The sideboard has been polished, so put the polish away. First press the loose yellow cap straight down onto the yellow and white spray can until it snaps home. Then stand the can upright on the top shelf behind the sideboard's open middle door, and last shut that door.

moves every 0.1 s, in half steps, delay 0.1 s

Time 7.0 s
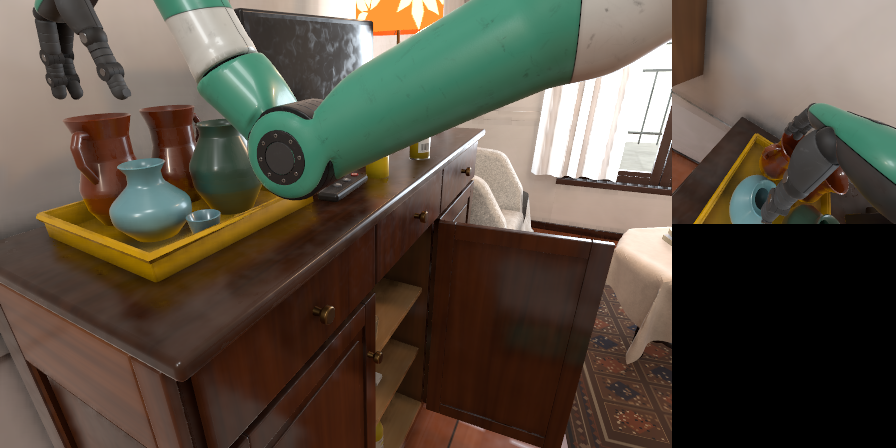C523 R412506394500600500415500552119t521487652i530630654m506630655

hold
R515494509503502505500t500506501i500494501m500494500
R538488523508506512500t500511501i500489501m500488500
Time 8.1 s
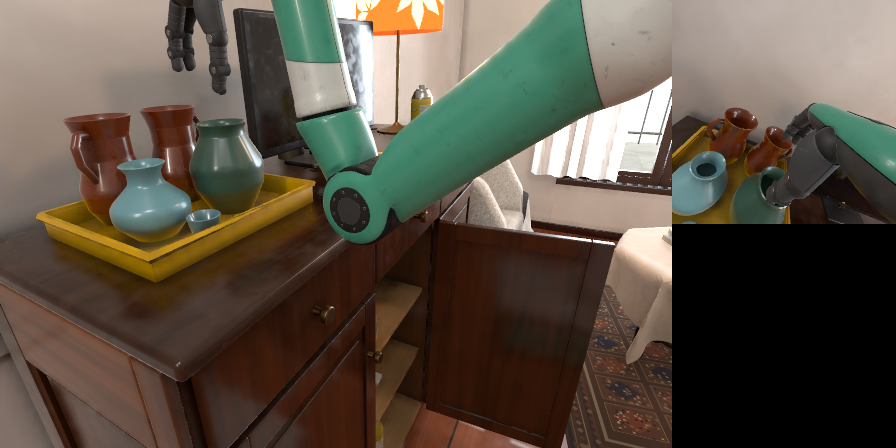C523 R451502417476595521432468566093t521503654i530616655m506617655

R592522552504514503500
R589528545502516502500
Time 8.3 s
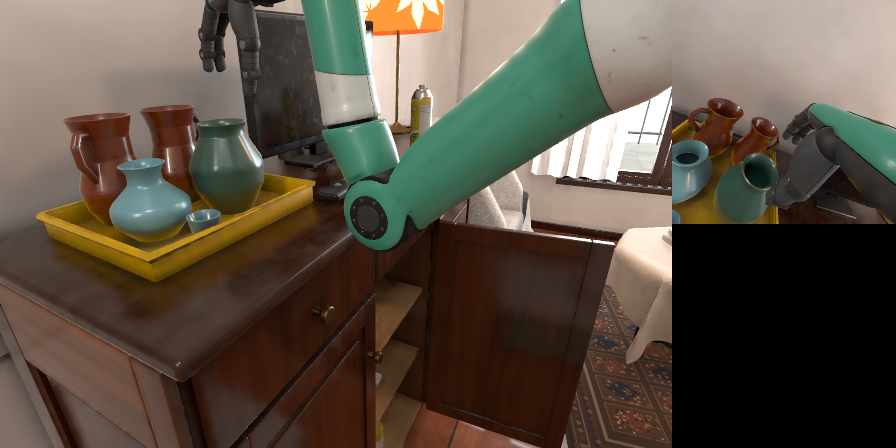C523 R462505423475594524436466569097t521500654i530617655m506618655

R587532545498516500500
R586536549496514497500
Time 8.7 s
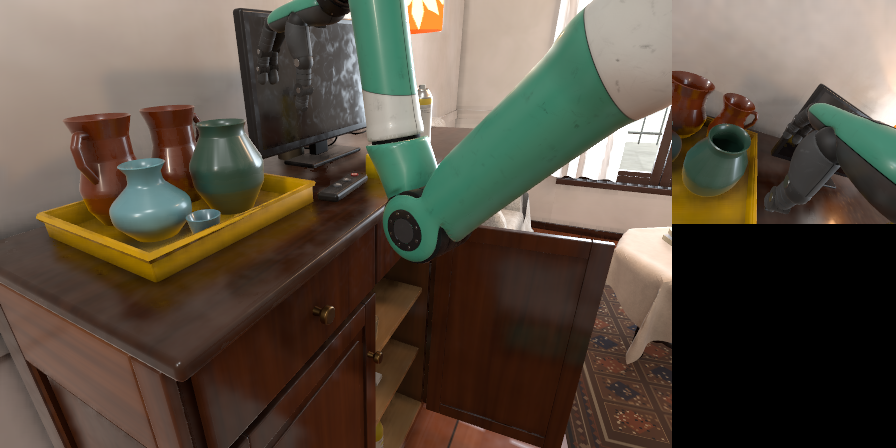C523 R481513434478594525444467576100t521498653i530618655m506618655

R578542559491516494500
R574546563489516492500
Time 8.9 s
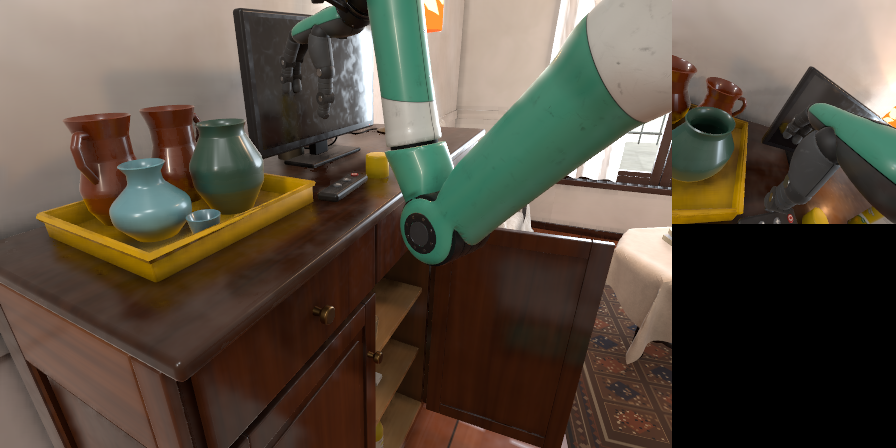C523 R490517441481596523448471580100t521498653i530618655m506618655

R571546566490516490500
R570542572487516492500
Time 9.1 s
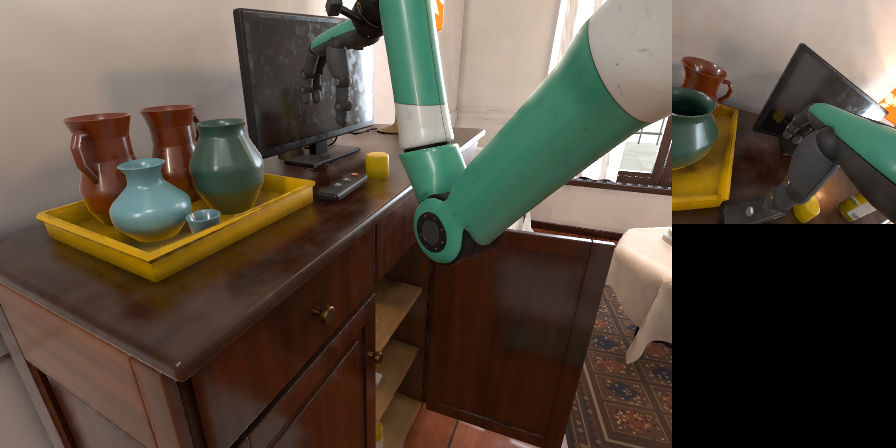C523 R498523448486597519452476585100t521498653i530618655m506618655

R567540576485516491500
R564542573486516489500
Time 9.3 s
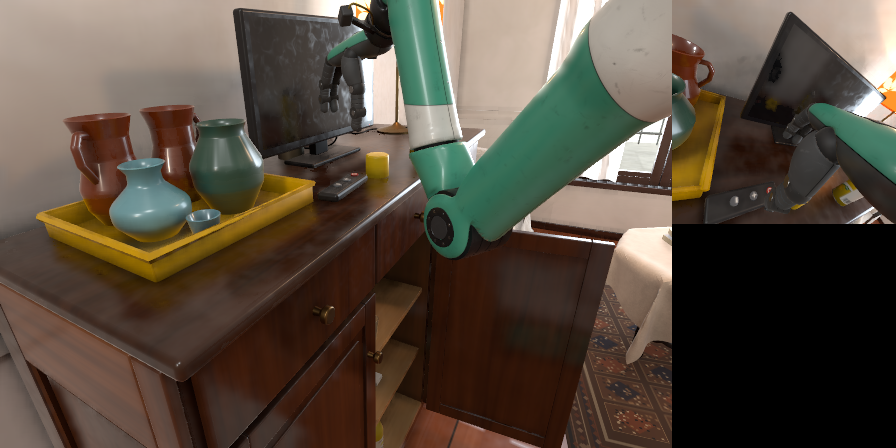C523 R506528457490599514457483589100t521498653i530618655m506618655

R562540571486516489500
R560534570485516491500
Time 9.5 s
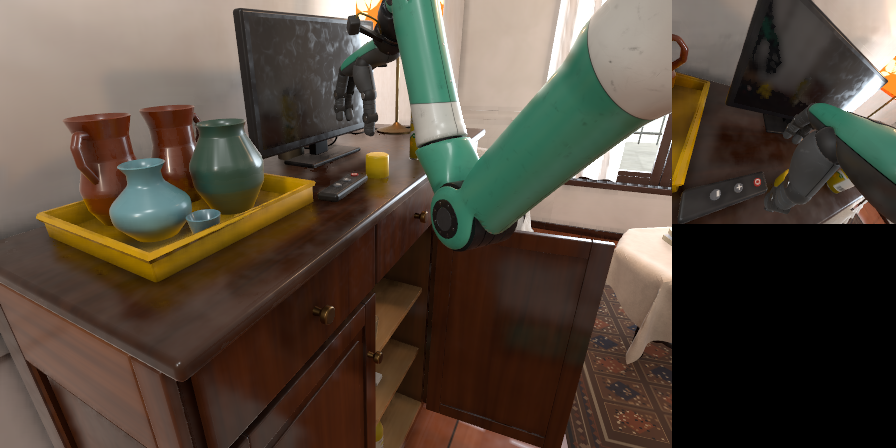C523 R513532464495600508462491592100t521498653i530618655m506618655

R550528560487514492500
R536522545491510492500
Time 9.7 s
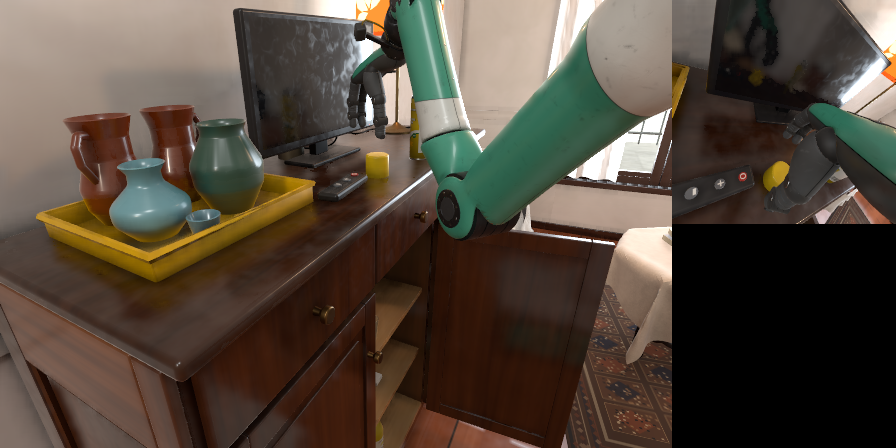C523 R519536471498600502467497594100t521498653i530618655m506618655

R519512528495506495500
R506504511
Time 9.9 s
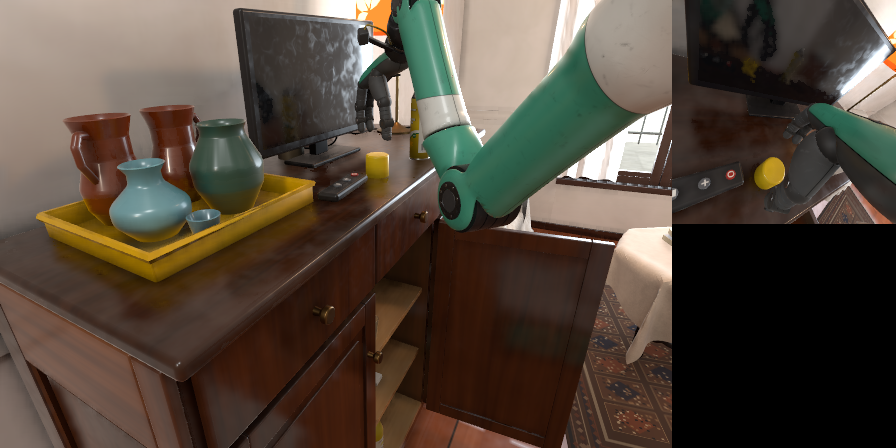C523 R522538475500600499469501595100t521498653i530618655m506618655

R500500502
hold
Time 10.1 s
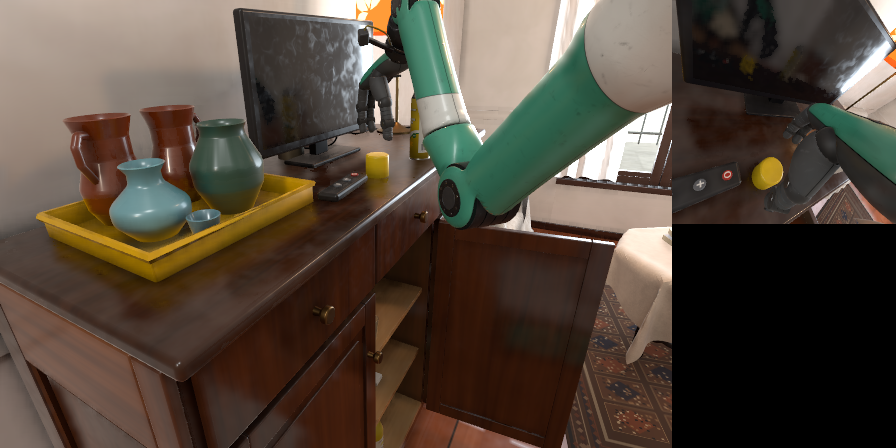C523 R522538475500600500469500595100t521498653i530618655m506618655

hold
hold
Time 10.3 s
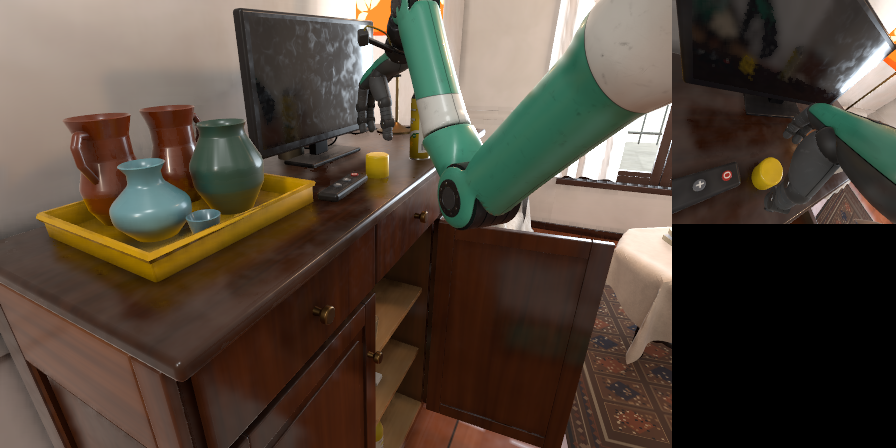C523 R522538475500600500469500595100t521498653i530618655m506618655

R502526500t500504500i500498500m500497500
R506552501t500505500i500492500m500491500
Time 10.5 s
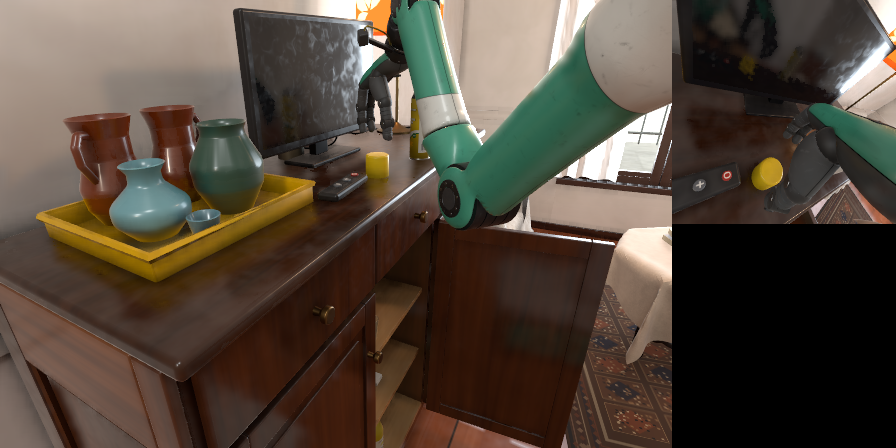C523 R522540475500600500469500595099t521499653i530618655m506618655

R502566498t500505500i500490500m500490500
R498566500t500505500i500497500m500495500
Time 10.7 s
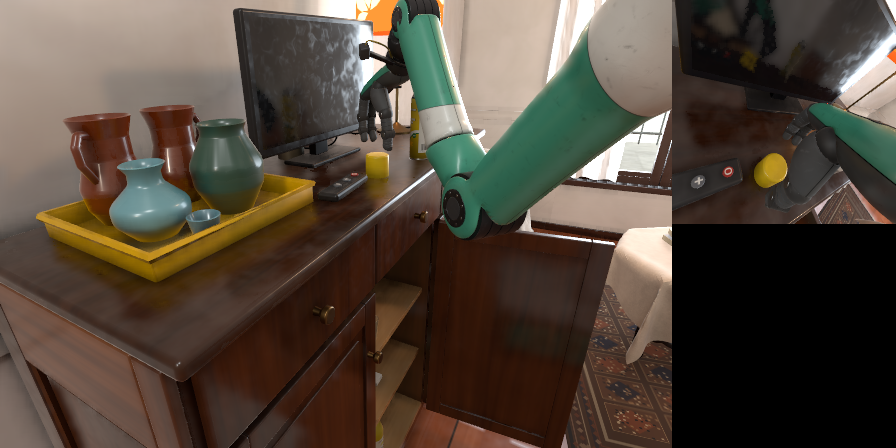C523 R523547475500600500469500595088t522503653i530611655m506611655

R496554499t500505500i500497500m500497500
R498538498t500501500i500501500m500499500
